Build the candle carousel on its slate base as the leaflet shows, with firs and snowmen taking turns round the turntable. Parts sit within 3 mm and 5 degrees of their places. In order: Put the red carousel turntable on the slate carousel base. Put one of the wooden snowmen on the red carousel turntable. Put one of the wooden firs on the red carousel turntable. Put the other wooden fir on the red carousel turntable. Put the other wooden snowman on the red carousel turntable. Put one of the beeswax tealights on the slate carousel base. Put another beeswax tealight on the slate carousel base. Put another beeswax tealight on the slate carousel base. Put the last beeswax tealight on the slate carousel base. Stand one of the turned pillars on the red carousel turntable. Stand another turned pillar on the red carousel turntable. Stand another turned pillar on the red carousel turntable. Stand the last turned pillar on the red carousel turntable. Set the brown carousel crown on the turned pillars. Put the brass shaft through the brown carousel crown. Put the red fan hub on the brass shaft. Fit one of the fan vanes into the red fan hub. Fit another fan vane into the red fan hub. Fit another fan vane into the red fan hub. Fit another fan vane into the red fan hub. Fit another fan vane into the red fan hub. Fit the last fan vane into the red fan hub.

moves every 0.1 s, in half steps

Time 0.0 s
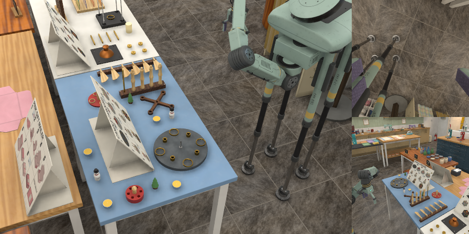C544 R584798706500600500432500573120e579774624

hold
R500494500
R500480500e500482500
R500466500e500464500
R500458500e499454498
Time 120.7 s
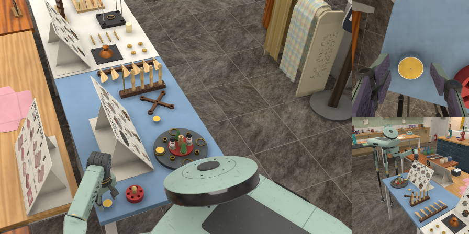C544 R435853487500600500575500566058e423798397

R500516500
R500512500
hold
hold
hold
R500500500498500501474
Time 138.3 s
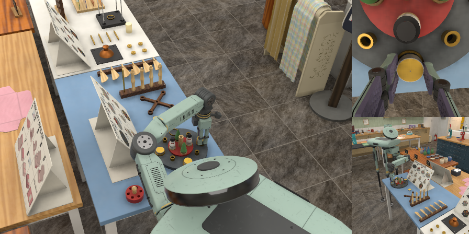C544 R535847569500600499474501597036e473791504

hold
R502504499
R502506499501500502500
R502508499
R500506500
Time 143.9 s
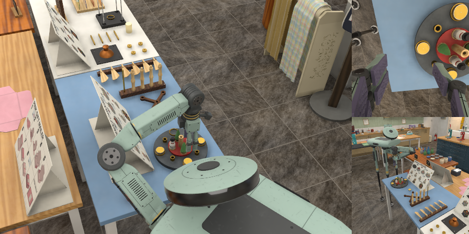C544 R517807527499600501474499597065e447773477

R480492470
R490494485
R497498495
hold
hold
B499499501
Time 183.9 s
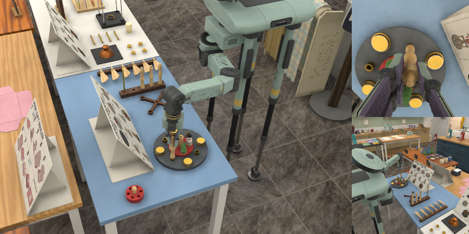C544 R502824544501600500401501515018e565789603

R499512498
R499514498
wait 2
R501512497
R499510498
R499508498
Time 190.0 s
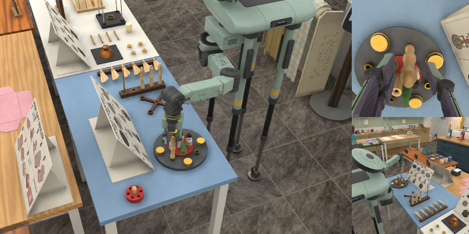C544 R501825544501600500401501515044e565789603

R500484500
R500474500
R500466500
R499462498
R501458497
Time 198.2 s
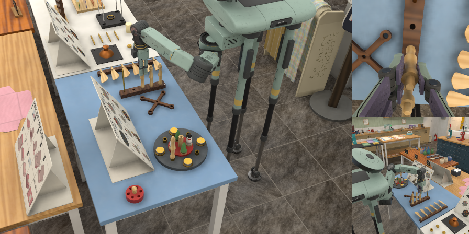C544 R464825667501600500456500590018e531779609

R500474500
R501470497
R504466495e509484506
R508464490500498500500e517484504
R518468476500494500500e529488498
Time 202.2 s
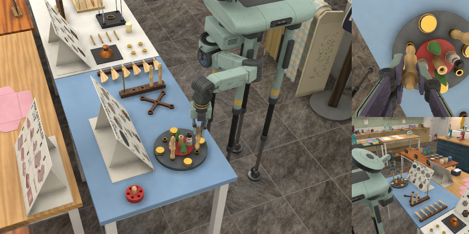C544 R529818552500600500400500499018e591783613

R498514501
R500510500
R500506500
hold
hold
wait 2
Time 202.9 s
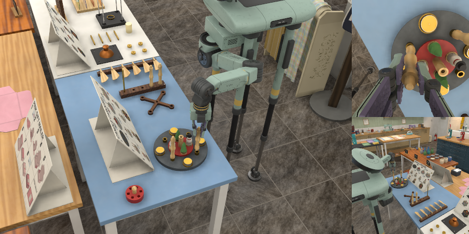C544 R529819552500600500400500499018e591784613

R501504502
R503506501
R503508501
R503506501
R501506502
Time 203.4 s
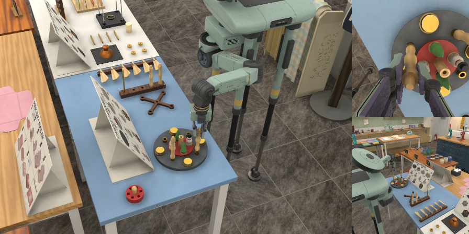C544 R530821552500600500400500499018e592785613

R500506500
R500506500
R500506500
R500508500
R500508500
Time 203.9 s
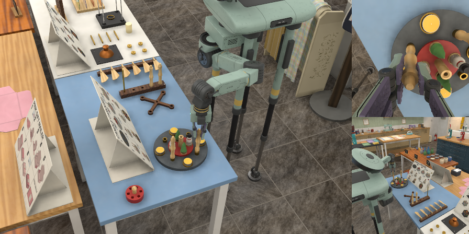C544 R530823552500600500400500499018e593785613

R500508500
R500506500
R500506500
R500506500
R500508500
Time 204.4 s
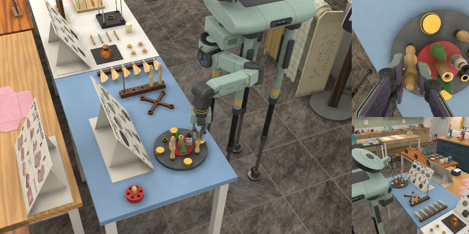C544 R530825552500600500400500499018e593786612

R500506500
R500506500
R500508500
R500510500
R500512500
R499502498
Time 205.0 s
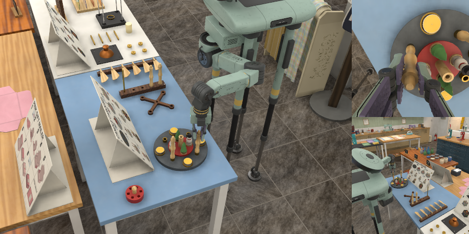C544 R530825552500600500400500499018e593787612

hold
hold
hold
hold
hold
R500502500500500500526
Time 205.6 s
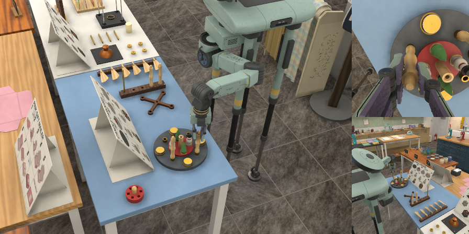C544 R530825552500600500400500499018e593787612

hold
hold
hold
hold
hold
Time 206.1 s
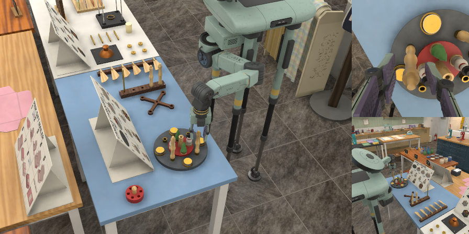C544 R530825552500600500400500499044e593787612

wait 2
R500498500
R500492500
R500482500
R500472500
R503464501
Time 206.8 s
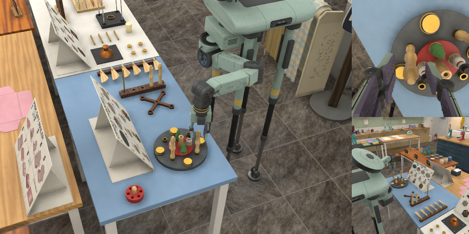C544 R530822552500600500400500499044e592785613

R502460499
R500458500
R497460499
R498464501
R500472500e488498496
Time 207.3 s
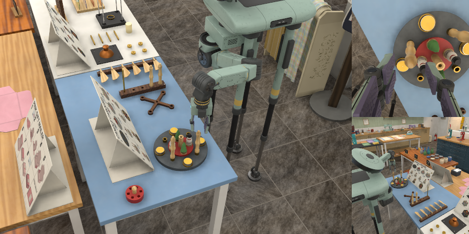C544 R530812552500600500400500499044e589781613

R500478500e492500495
R499488498
hold
hold
R500500500
hold
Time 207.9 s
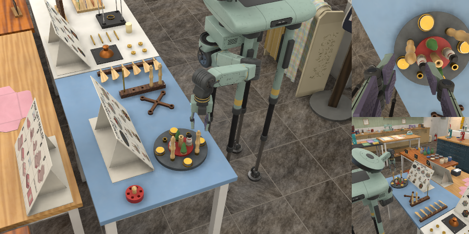C544 R530809552500600500400500499044e588781612

R494498513500502500500
R485496531500508500500
R473492551500512500500
R466488565500516500500e508504502
R461488573500518500500
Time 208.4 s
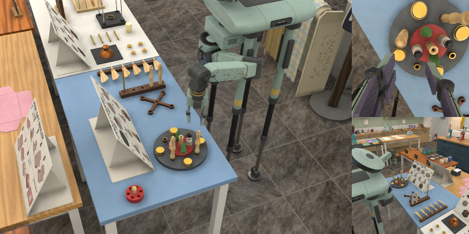C544 R525807561500600500400500507044e590780614

R456490579500522500500
R456492583502522499500
R457494585503522501500
R458498587503524501500
R458500587503524501500
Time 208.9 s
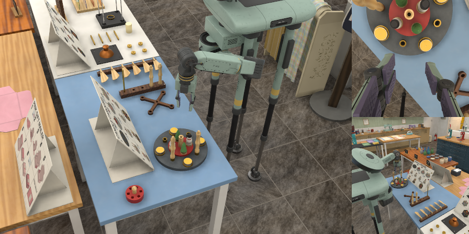C544 R514805583500600499403500526044e591780614

R459502588503526501500
R461504587503526501500e490494499
R461504587501524502500
R460502585500524500500e474504486
R460500585502524499500
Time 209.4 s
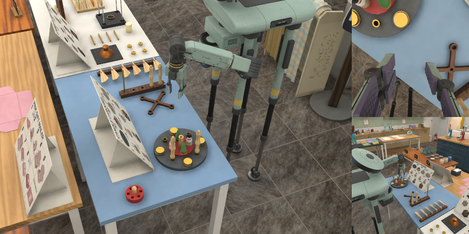C544 R504806605500600499411501546044e587779613

R458500587503524501500
R460500585503524501500
R460502585503524501500e449500483
R457502585500524500500e444498484
R456500586501524502500e433502481
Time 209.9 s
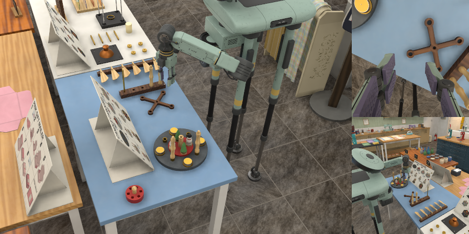C544 R495806625500600500422500563044e575778609

R458498587501524502500
R459500588503524501500
R460502585502524499500
R460504585502524499500
R462504582501524502500e434478509
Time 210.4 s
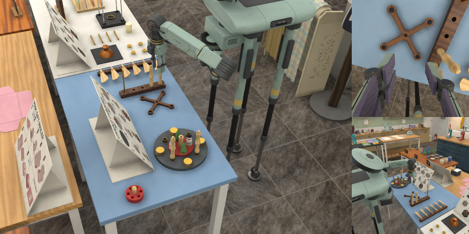C544 R483807650501600500440501580044e557775608

R466502577501522502500e439476513
R472506571501520502500e444482513
R476514556502516499500e453492509
R482520542502512499500e455508500
R487522532501508502500e454528492
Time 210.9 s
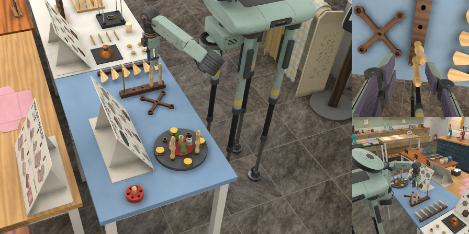C544 R476809667501600500453501588044e542771611

R493522526501506502500e462530489
R495518518
R498510511500502500500
hold
hold
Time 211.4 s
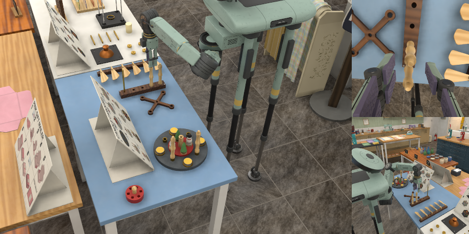C544 R475813671500600500456500590044e537775610

hold
R502506499500500500503
R502512499
R502518499501500502497
R503520501
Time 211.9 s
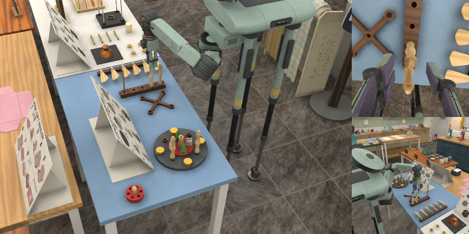C544 R475816671499600500456500590044e537776609

R503522501
R501524502
R500526500
R500524500
R500524500
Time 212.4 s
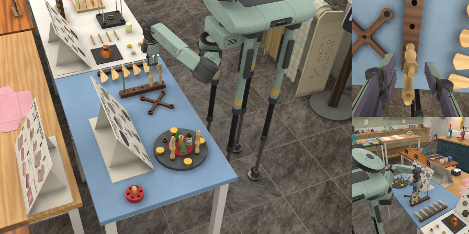C544 R475821671499600500456500590042e537779607

R501524502
R501522502
R500520500
R502516499
R502512499
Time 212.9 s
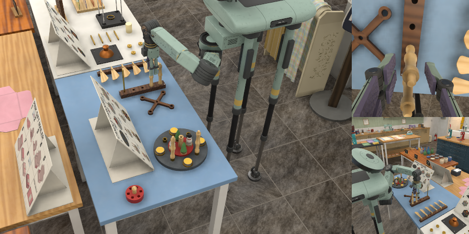C544 R476827671500600500456500590042e537781606

hold
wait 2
R500500500500500500460
R500500500500500500460
R500500500500500500460
R500500500500500500462
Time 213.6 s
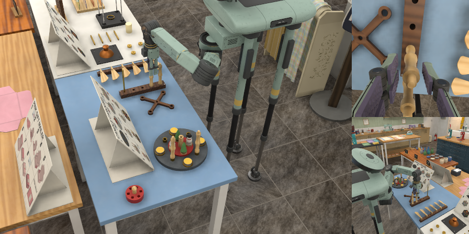C544 R476827671499600500456500590031e537782606

hold
hold
hold
hold
hold
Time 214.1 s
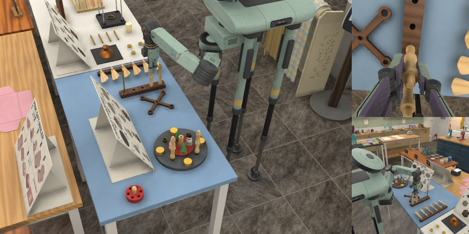C544 R476827671500600500456500590018e537782606

hold
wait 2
R500494500
R500488500
R500484500
R500480500
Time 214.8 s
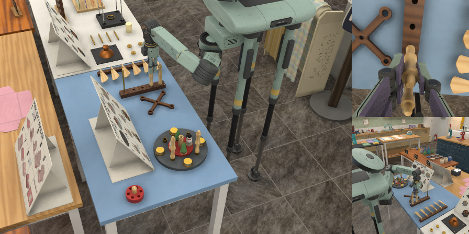C544 R476826671499600500456499590018e537781606

R500476500
R501470497e504484507
R500468493e509484506
R501466487500498500500
R504468473500494500500
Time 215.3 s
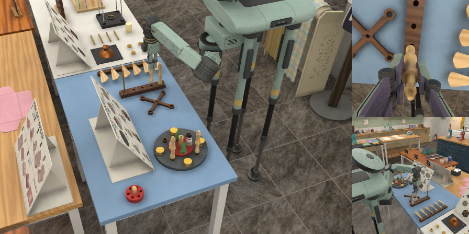C544 R476818670499600500456499590018e539778608

R507472460499492498500
R509482440499488498500
R510490427500484500500
R511492417500480500500e553514490
R510492415499480498500e551510493
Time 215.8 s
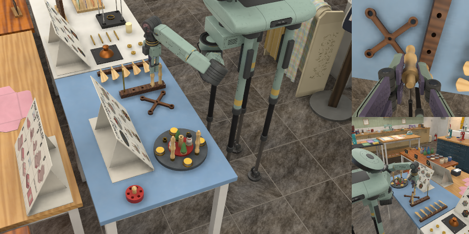C544 R478813654500600501445499584018e549781605

R510492415499480498500e547508496
R512496416499478498500
R513496413497476499500
R511498414497476499500e547492506
R511498414498476501500e552476514
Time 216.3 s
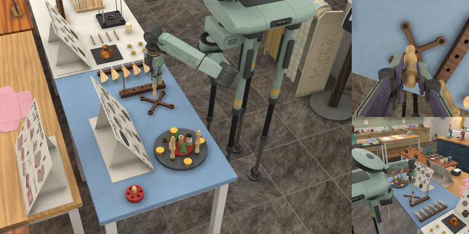C544 R481812631501600500429500571018e561782605

R514498415498474501500e545482514
R516498414498474501500e533498507
R514500415500474500500e524504504
R514500415500474500500
R514500415497474499500
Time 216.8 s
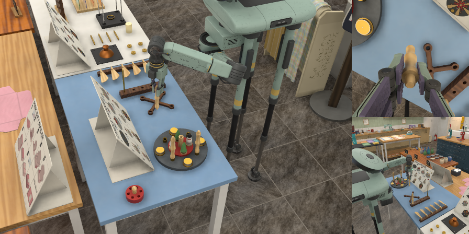C544 R484812609500600501415500553018e569781606

R512498411497474499500
R513498413497474499500
R514498415498474501500
R515500416498474501500
R517502423500476500500
